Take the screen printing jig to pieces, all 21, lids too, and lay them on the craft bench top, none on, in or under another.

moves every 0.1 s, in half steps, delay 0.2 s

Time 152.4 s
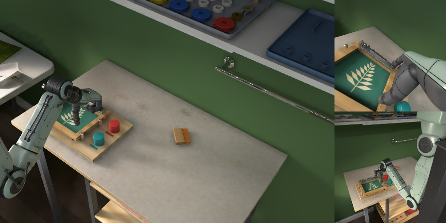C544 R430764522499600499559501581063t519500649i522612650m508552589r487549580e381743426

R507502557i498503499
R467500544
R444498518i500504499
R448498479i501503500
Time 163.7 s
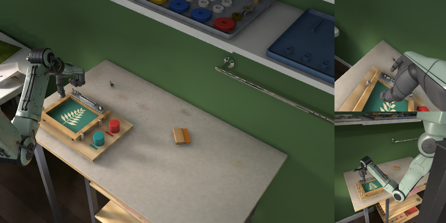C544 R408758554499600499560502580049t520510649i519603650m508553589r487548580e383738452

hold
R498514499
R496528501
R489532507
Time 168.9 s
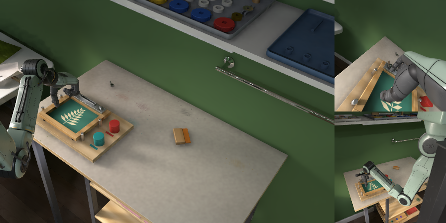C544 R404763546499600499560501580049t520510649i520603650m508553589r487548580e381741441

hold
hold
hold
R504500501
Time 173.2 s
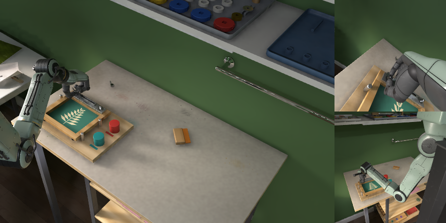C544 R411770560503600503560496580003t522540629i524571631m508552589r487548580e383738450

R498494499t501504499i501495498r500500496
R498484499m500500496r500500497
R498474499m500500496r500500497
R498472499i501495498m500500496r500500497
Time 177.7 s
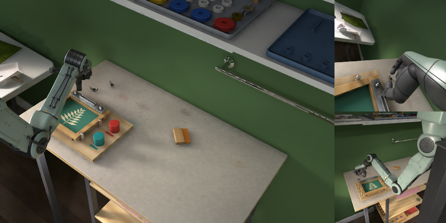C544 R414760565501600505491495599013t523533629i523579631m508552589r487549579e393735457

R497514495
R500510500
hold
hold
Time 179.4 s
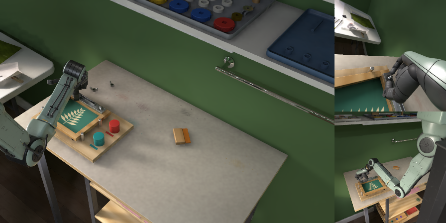C544 R411771561500600504486496599013t523533629i523579631m508552590r487549579e391737452

R500504500i500495500
Ri500495500
Rt500499500i500499500
Rt500500499i500498499m500500499
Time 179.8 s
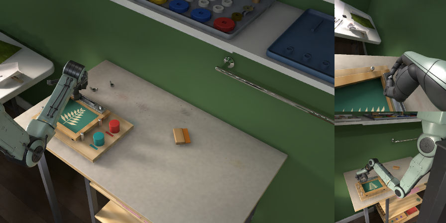C544 R411771561500600504486496599005t522538629i524573631m508552590r487549579e391737452

Rt500503498i501496498m500500496r500500497
Rt500506497i501494497
Rm500500496r500500496
R501500498t500507497i501492497m500500496r500500497
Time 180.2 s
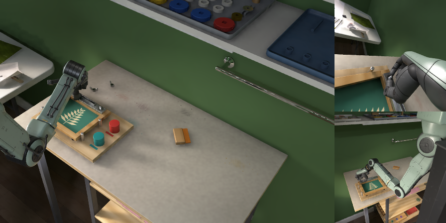C544 R411771561500600504486496599006t522537628i524572630m508552587r487549578e391737452

R501498498m500500496r500500497
R500494500t501507498m500500496r500500497
R500488500m500500496r500501497
R500482500t501506498i501493497m500500496r500501497
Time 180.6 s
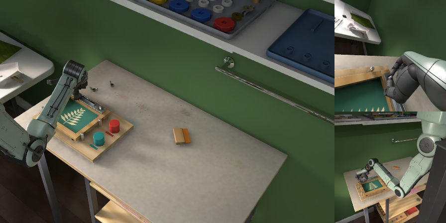C544 R411771561500600503486497599005t522538628i524572631m508552582r487549574e391737452

R500478500t501503499i501496498m500500497r500501497
R500476500m500501498r500501498
R499478502m500501500
R499486502m500501501
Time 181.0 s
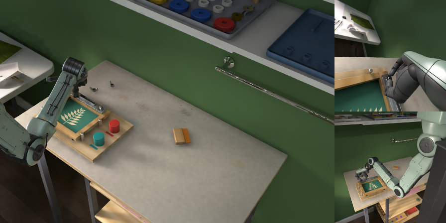C544 R411767561500600504486496599006t522538629i524572631m508552577r487550570e391737453

R500496500r500500501
hold
hold
R517500512500508500500
R539500523500518500500t500502499i500497499m500499502
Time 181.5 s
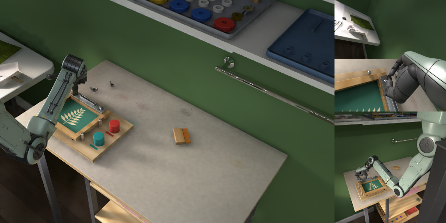C544 R411764561500600504486496599006t523537629i524572631m508554578r487550570e391736454

R558506535500526500500r500500501
R572516544500532500500
R579522548500536500500m500500501
R579526550503536499500t500503498
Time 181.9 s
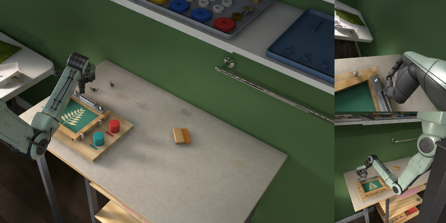C544 R420766567500600503501497600006t522537629i524571631m508553580r487550570e394734457

R577528549503536499500t500504498i501496498m500500499
R577530548501536498500m500501498r500500499
R577530548501536496500t501505498i501495497m500501497r500501498
R575530547503536497500r500501497
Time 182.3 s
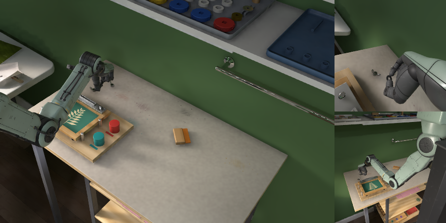C544 R438772578500600503528498596006t522537628i524571631m508553579r487550571e399729467

R569530541503532497500m500500498
R562530536501528496500
R550528528501524498500t500505498
R534526519503516499500
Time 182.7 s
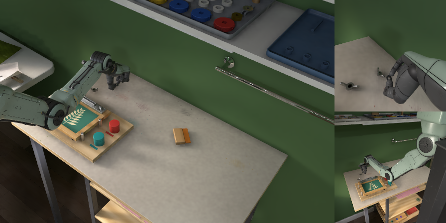C544 R454779587501600502552497586006t523537629i524571631m508554577r487551568e405720478

R520522510503508497500
R508516502
R500510500
Rt501503499i501496498
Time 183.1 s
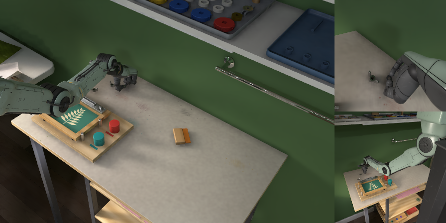C544 R461784591502600503560497580006t522537629i524571631m508554576r487551568e409712486

Rt500502500i500498499m500500502r500499501
Rt500502499m500499503r500499503
Rm500499504
Rt500501499i500499499m500500501r500500501
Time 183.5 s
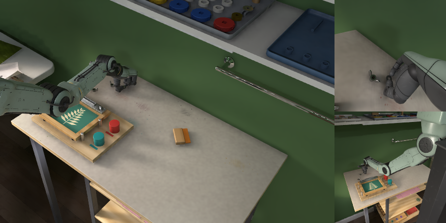C544 R461785591503600503560496580006t522537629i524571631m508554577r487551568e409712486

Rt501500500i501500500m500501497r500501498
R502498501t500499500i500501500m500501497
hold
Rt500498500i499503500m500499502r500499501
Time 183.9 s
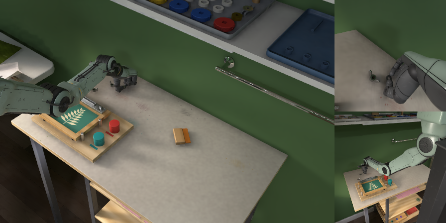C544 R461785591503600503560496580007t523537629i524571631m508554578r487551569e409712486

Rt500495500i499507500m500499506r500498505
R498488493500502500500t500497500m500499508r500497508
R495470484500506500500t500499500m500500507r500498507
R489462469500512500500m500500506r500500505
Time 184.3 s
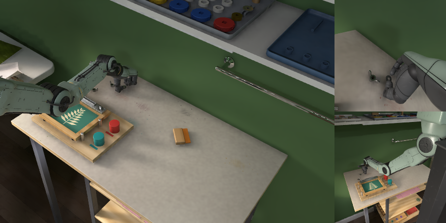C544 R461785591503600503560496580013t523533629i523577631m508553581r487549572e409712486

R481464454499520502500r500500503
R476470444497522501500m500500503r500500502
R474468437498526499500
R471464426498530499500r500500501
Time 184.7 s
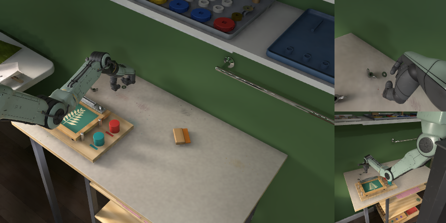C544 R458777583503600503569496572014t523533629i523579631m508552588r487548579e405720479

R469462419497534501500
R469460419497536501500
R469462419497536501500
R467464418497536501500
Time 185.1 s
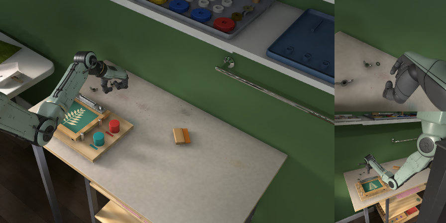C544 R451767564504600503586495551014t523533629i523579631m508552590r487548580e395731465

R466468416496536501500
R466472414496536501500
R470484423497532501500
R477502440497524501500
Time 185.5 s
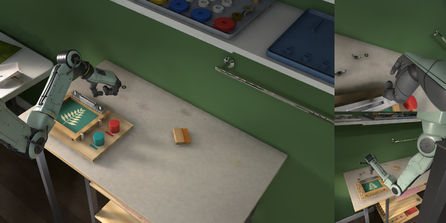C544 R444760548504600502596495529014t523533629i523579631m508552590r487548580e391735458

R486514464496514501500
R494518486
R499514497
R500508500
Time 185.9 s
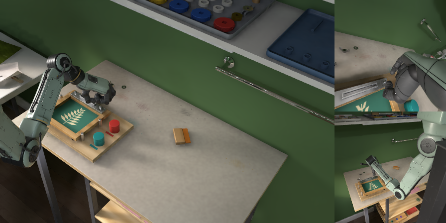C544 R440761537504600501599496514014t523533629i523579631m508552590r487548580e387738451

R500504500
hold
hold
hold
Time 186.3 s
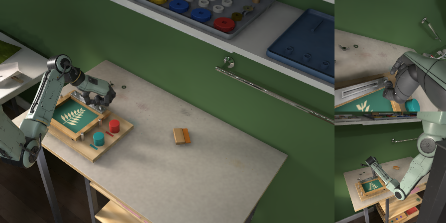C544 R440762537504600500599496514014t523533629i523579631m508552590r487548580e387738451

R500516500
R501530498
R501534498
R501530498
R500522500
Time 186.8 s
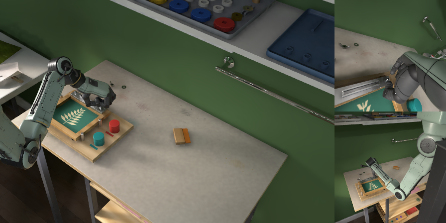C544 R440767537504600500599496514014t523533629i523579631m508552590r487548580e387738449

R499514502
R497508501
hold
hold
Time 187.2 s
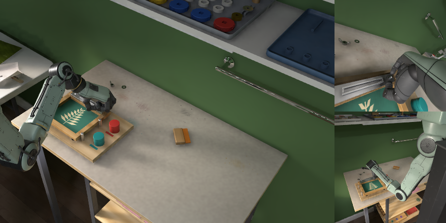C544 R440771537504600500599496514014t523533629i523579630m508552590r487548580e386738448

R500504500t500502500i500498500
R501504498t500505500i501495500
hold
Ri501495500
Ri500496500
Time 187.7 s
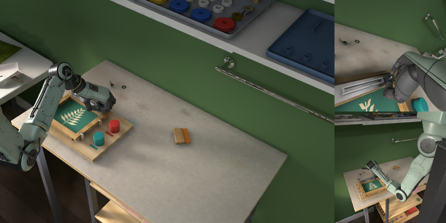C544 R440771537504600500599496514009t522536628i524576630m508552590r487548580e386739448

Ri499500500
Rt500502500
Rt500500499i500498500m500500499r500500499
Rt501502499i501495499m500500496r500500497
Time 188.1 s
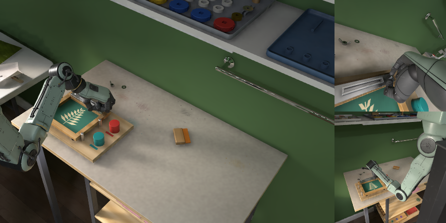C544 R440771537504600500599496514006t522538628i524573630m508552590r487548580e386739448

Rt500504498i501493497r500500496
R500502500m500500496r500500496
R498500499t500507498i501493498m500500496r500500497
R498494499m500500496r500500497
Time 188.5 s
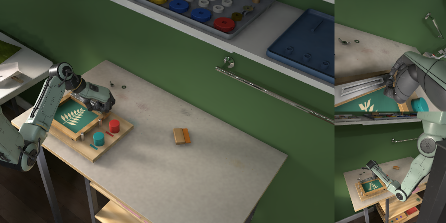C544 R440771537504600500599496514006t522538628i524573630m508552586r487548576e386739448

R498490499m500500496r500500497
R500482500i502492496m500500496r500501497
R500476500m500500496r500501497
R500474500
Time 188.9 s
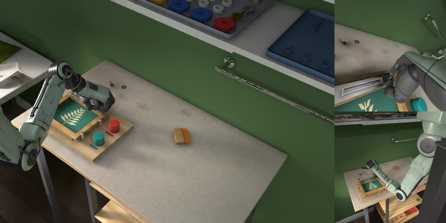C544 R440770537504600500599496514005t522539628i524573631m508553581r487548572e386739448

R500478500t501506497m500501497r500501497
R500486500
hold
R500500500r500502499
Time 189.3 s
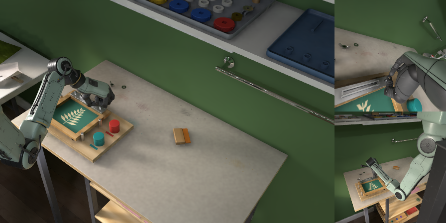C544 R440765537504600500599496514006t522538629i525572631m508553576r487550569e387738450

hold
R502500501
R514492509500498500500t501505497i501494496
R530488518500494500500t501505498
R550502528500488500500i500494497
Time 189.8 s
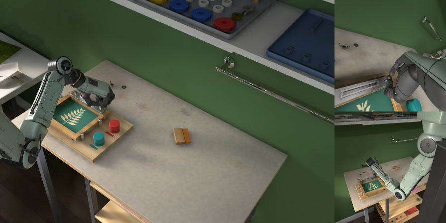C544 R440764537504600500599496515006t522538629i525572631m508554576r487552567e387738450

R566518538500484500500i500495498
R571532541500484500500
R571540541502484501500
R567546540503484499500
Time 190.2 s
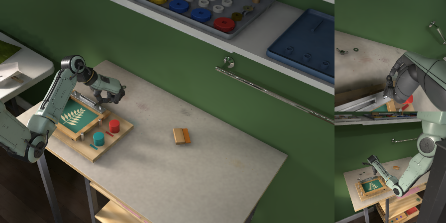C544 R452766544503600500597497524006t523537629i524572630m508554576r487552567e391736455

R562550536503484499500
R550550528503486499500
R537548522503490499500
R522540511
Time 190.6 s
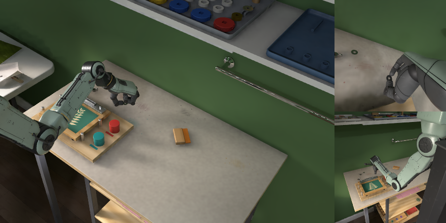C544 R467776552503600500593498536006t523538629i524572630m508554576r487552567e399732461

R510528503
R503518499
R500512500i501496498
R500508500
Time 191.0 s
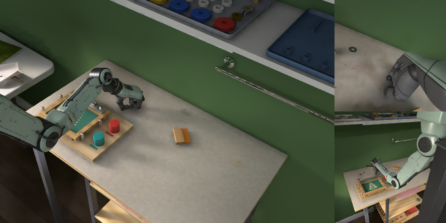C544 R471784555503600500592497538006t523538629i524572630m508554576r487552567e402730463

hold
Rt500505498
hold
Rt500503498i500497498
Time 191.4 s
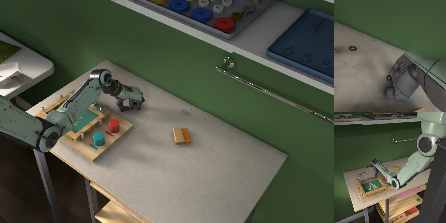C544 R471785555503600501592497538006t523538629i524572630m508554576r487552567e402730463

R500502500t500501500i500499500
R500500500t500499500i500501500
hold
Rt500499500i500502500
R500498500t500498500
